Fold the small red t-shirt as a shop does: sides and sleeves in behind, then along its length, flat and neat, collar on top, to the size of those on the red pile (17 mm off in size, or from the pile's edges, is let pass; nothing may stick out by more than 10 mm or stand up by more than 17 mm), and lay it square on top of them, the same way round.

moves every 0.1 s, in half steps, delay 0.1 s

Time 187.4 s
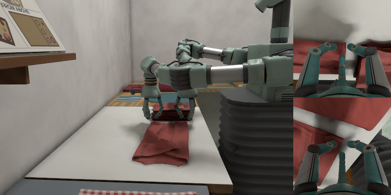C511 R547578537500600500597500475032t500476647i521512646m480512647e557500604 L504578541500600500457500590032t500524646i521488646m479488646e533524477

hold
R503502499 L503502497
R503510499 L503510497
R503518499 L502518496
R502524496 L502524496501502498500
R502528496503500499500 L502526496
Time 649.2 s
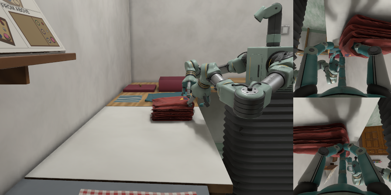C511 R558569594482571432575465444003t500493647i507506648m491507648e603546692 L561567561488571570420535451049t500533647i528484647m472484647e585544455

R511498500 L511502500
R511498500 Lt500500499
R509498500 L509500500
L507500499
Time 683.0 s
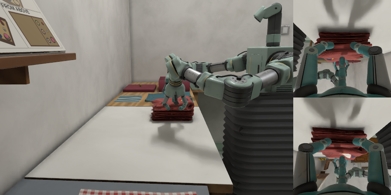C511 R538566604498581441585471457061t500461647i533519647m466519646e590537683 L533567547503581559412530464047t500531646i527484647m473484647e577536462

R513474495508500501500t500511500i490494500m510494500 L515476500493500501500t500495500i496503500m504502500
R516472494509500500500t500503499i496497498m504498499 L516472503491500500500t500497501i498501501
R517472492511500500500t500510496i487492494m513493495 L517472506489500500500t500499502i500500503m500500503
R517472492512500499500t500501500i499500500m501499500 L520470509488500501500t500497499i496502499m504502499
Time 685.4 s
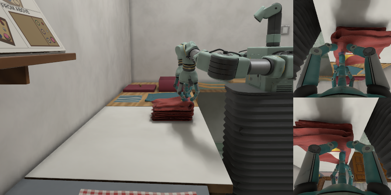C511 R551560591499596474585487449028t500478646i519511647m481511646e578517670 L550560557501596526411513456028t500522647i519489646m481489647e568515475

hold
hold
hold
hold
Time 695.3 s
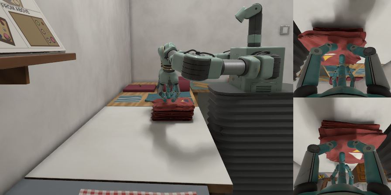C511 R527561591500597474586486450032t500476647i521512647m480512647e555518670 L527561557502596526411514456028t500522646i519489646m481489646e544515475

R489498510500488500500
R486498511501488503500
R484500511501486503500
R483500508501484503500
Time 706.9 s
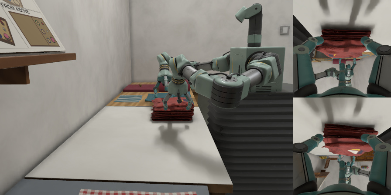C511 R526564604499579439586470460106t500439647i553531647m447530647e573536689 L535564546502579561412531463105t500561647i552470647m448470647e565534449

R508514492489504500500 L508516508509500500500
R508512492491502500500 L506512507509500500500
R507510494493502501500 L506512507506500501500
hold
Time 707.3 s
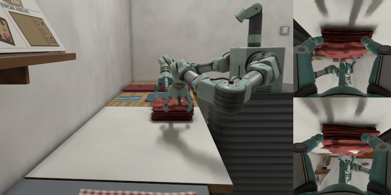C511 R527566603498576435586468460106t500439647i553531647m447530647e575540690 L536567547502576565412533465105t500561647i552470647m448470647e567538448

hold
R503500499 L502500501502500501500
hold
hold
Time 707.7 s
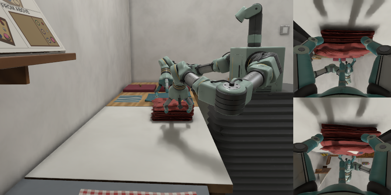C511 R528567602497575434586467460106t500439647i553531647m447530647e576541691 L536568547502575567412533466105t500561647i552470647m448470647e567539448

hold
R502498496498500499500 L504498502
R502498495 L505498504501498498500
R503498493 L504500506
R503498493 L503500508
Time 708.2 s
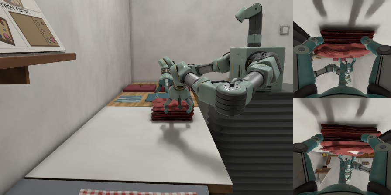C511 R528567602498574433585467460106t500439647i553531647m447530647e576542690 L536568548502574567412534465105t500561647i552470647m448470647e567539448

R504498491 L503500508500500500500
R504498491 L502500510
R503498488 L504500511
R503498488 L503500512
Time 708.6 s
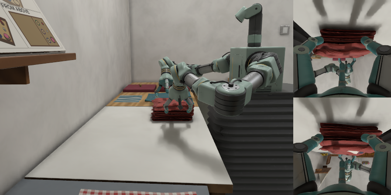C511 R528567601498574433585467460106t500439647i553531647m447530647e575542690 L536568549502574567413534465105t500561647i552470647m448470647e567540449

R503498488 L503498512
R503498488 L502496514
R503498488 L502496514
R504496486 L504494515
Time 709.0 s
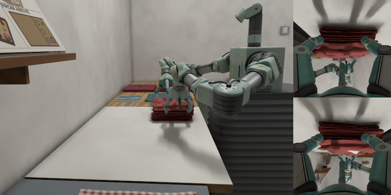C511 R528567599498574433585467460106t500439647i553531647m447530647e574542689 L536568551502574567413534465105t500561647i552470647m448470647e565540450

R502496486 L504494515
R502496486 L504492515
R502496486 L502492514
R502496486 L502492514
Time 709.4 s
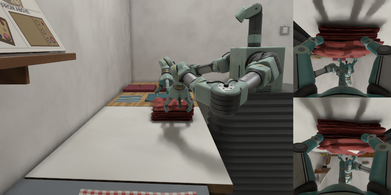C511 R528567597498574433585467460106t500439647i553531647m447530647e573542688 L537568553502574567413534465105t500561647i552470647m448470647e564540451

R502494486 L502492514
R501494487 L503492512
R501494487 L503494512
R501494487 L503494512
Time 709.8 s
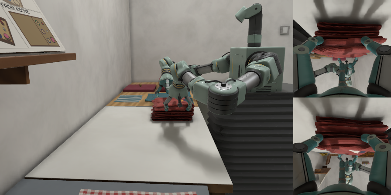C511 R528567594498574433585467460106t500439647i553530647m447530647e572542687 L537567555502574567413534465105t500561647i552470647m448470647e562540453

R501496487 L503494512
R501496487i499500500 L503494512
R501496487i498500500 L503496512
R501498487 L504496511
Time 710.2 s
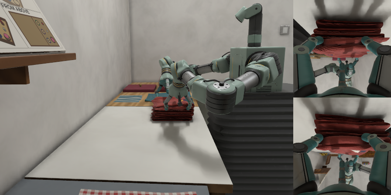C511 R528566593497574433585467460107t500438647i555530646m447530647e571542686 L537566557502574567413534465106t500562647i552470647m448470647e561539455

R503498488498500499500t500501500i497500500 L502498510
R503500488 L503498508t500498500
Rt500502500i497500501 Lt500498500i500499500
Rt500501500i496500501 Lt500498500
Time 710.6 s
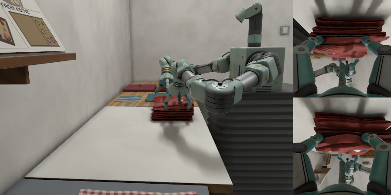C511 R528566592498574433585467460107t500439647i554530646m447530647e570542685 L537566558502575567412533465105t500561646i553470647m448470647e560539456

Ri498500501
R503498499i501500500
hold
hold
hold
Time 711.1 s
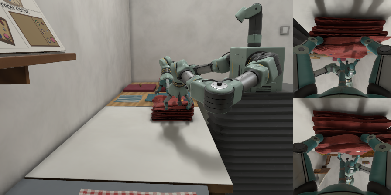C511 R528566591498574433585466460105t500439647i552530647m447530647e570542685 L537566558502574567412534465105t500561646i552470647m448470647e560539456

Lt500500501
hold
R502498501
R502498505t500499500 L503498499
R503500508 L502496495
R503500512 L501494492t500501499
R503500512i501500499 L501494487
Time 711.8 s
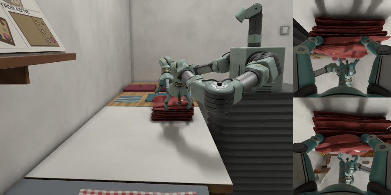C511 R528566592498574433585466460106t500439647i552531647m447530647e571542685 L537566558502574567412534465105t500561647i552470647m448470647e560539455

R502500514 L500494485
R504500515 L499496482
R503498517 L499498482
R505496518i500500501 L498498479
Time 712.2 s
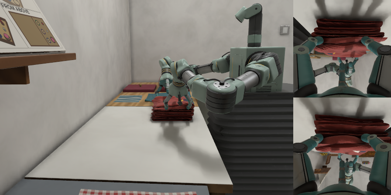C511 R528566594498574433585466460106t500439647i553530646m447530647e572542686 L537565556502574567413534465105t500562646i552469647m448470647e561539454

R505496518 L498498479
R505496518 L496498479
R506498516 L496500481
R508498517t500501500 L492500483t500499500
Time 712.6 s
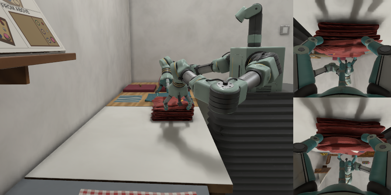C511 R529566597498574433585466460107t500439647i553530647m447530647e574542689 L536565552502574567413534465105t500562646i552469647m448470647e564539451

R509498515 L491500485
R511498516 L490500487
R510498511 L490500487
R511498509 L490500489
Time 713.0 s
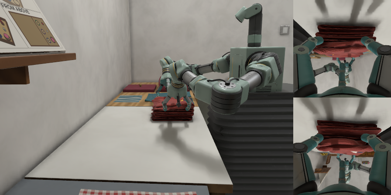C511 R530566599498574433585466460106t500439647i553530647m447530647e575541690 L535566550502574567413534465105t500561646i552469647m448470647e565539450

R510498507 L491498490
R508498506 L494498493
R506498505
hold
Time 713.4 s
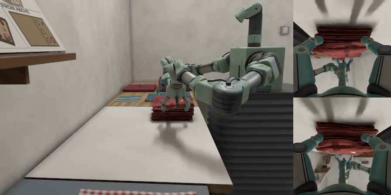C511 R531566600498574433585466460106t500439647i553530647m447530647e577541691 L533566549502574567413534465105t500561646i552469647m448470647e565539450

hold
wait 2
R503496499502500501500 L498498499499502502500
R504496500 L494498499
R509498500 L491500500
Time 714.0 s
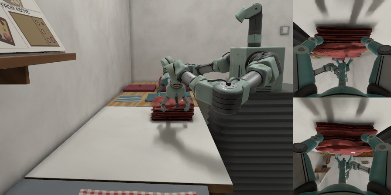C511 R531566601498574433585466460106t500439647i553530647m447530647e577541691 L533566549502574567412534465105t500561646i552469647m448470647e565539450

R511498500500498500500 L491500500
R513500501 L491502500
R513498499500496500500 L491502500
R515500500 L490504502
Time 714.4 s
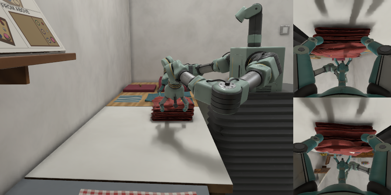C511 R532566601498574433585467460106t500439647i553530647m447530647e577541692 L531566549502574567412533466105t500561646i552469647m448470647e564539451

R516500498500496500500 L488504501
R516500498500496500500 L488504501
R516498498500496500500 L488504501
R518498499500496500500 L488502501
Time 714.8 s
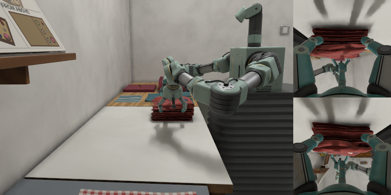C511 R534567601499574433586467462106t500439647i553530647m447530647e578541692 L529567549502574567412533466105t500561646i552469647m448470647e564539451

R518500499500496500500 L488504501
R520500500500496500500 L488504501
R518500499500496500500 L488504501
R518500499500496500500 L488504501
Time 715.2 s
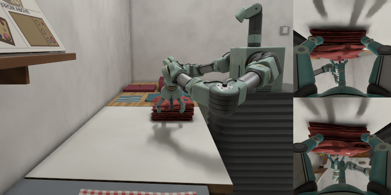C511 R537567601501574433587467464106t500439647i553530647m447530647e579541693 L527568549502574567412533466105t500561646i552469647m448470647e563540452

R519500497500494500500 L489504504
R521500496 L490506509
R523500493500494500500 L492506512
R519500491 L493504515
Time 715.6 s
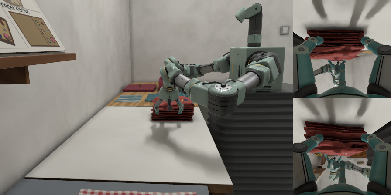C511 R539567600502574433588467466106t500439647i553530647m447530647e580542693 L525569550502574567412533466105t500561646i552469647m448470647e562541453

R516500489500496500500 L497500516
R510500487500496500500 L499496517
R507498485 L502492516
R503496484 L502490516
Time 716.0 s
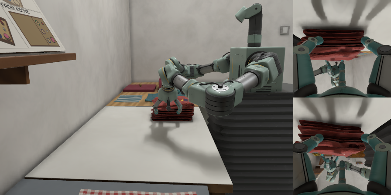C511 R542568599504574433589466468106t500439647i553530647m447530647e580542693 L524570552502575567412533466105t500561646i552469647m448470647e561541455

R501496483 L504488515
R501494483 L504488515
R501494483 L503488512
R500492485 L503490512
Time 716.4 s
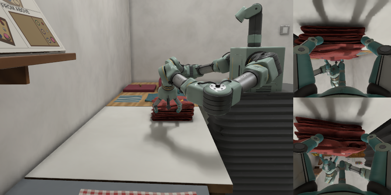C511 R542568597505574433589466469106t500439647i553530647m447530647e578542692 L524569555502574567412533466105t500561646i552469647m448470647e559541457

R502492486 L502490510
R501492487 L504490511
R502494486 L503490512
R501496487 L503492512t500500501
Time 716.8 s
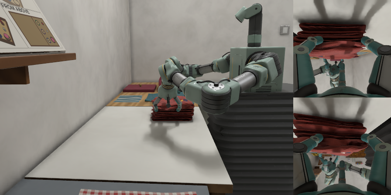C511 R542567595504575433589467468107t500438646i553530647m447530647e576542690 L524568556502575567412533466106t500561646i554470647m448470647e558540458

R501496487 L503494512
R501496487 L503494512
R501496487 Li497499500
Lt500498500i496500500
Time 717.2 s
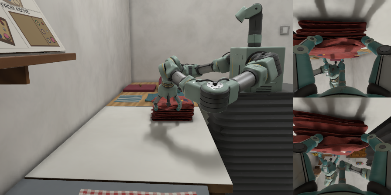C511 R542566593503575434589467468107t500438646i553530647m447530647e575541690 L524566557502575566412533466108t500563647i555470646m448470647e557539459

L504500506t500497500
hold
Li498501501
Lt500497500
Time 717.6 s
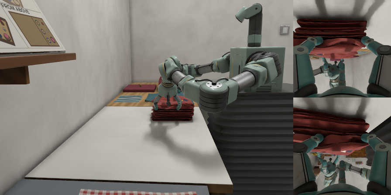C511 R542566592504575434589467468106t500439647i553530647m447530647e574542689 L524566558502575566412533466106t500562647i553469646m448470647e557539460

hold
hold
hold
hold
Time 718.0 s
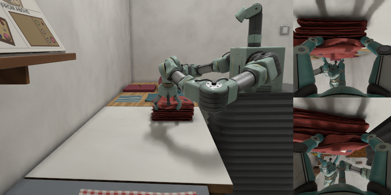C511 R542566592504574433589467468106t500439647i553530647m447530647e574542689 L525566558502575566412533466104t500560647i552469647m448470647e556539460

Li500501500
R502498501t500503500i497499500m503499500 L502500501t500497500i498502500m502501500
R503500508t500509500i489494500m511494500 L502502495t500493500i492506500m509505500
R504502515t500518499i477487498m524486498 L501502487503498499500t500486500i482511499m518511499
R505500522t500524498i470483495m530482495 L502502481t500482499i478513498m522513498
R506498527t500517498i481489496m519489496 L501500474t500488499i487508498m514508498
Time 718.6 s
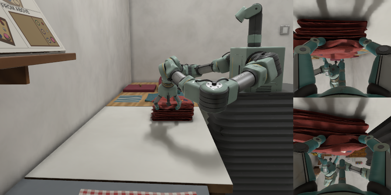C511 R542566593504574433589466468085t500448647i543525647m457525647e575542689 L525567558502575567412533466088t500554647i544474647m456475647e557540459

R504494530500502500500t500514498i488493497m512493497 L502494470t500493499i496502499m505503499
R501490533500504500500t500509499i496498500m504498500 L505490465t500499500i503498501m497498501
R498488530503506499500t500505500i499500501m501500501 L506486468497500501500t500499501
R497484523506506501500t500502501i502501502m498501502 L510484474496500500500t500503501i506497501m493496501
